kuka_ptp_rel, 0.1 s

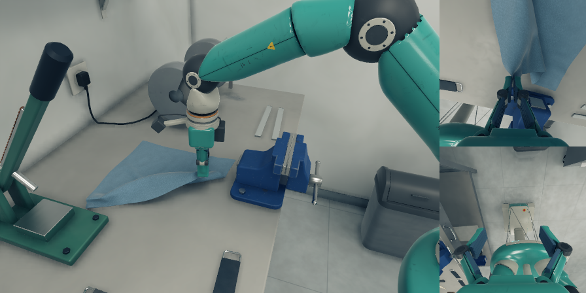R joints -38 49 57 -16 87 41, 500 76 1130, 0 0 -100, 0 -100 0, 96. L joints 84 21 79 -2 59 22, 107 708 982, 1 0 -100, 96 26 1, 3. Torso joints 584. Camera -375 518 1418, 78 24 -58, 31 -95 2

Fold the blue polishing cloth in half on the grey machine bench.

L: PTP_REL {A1 1.45, A2 -0.50, A3 1.27, A4 0.63, A5 -0.63, A6 -4.26}
L: GRIP(4.4)
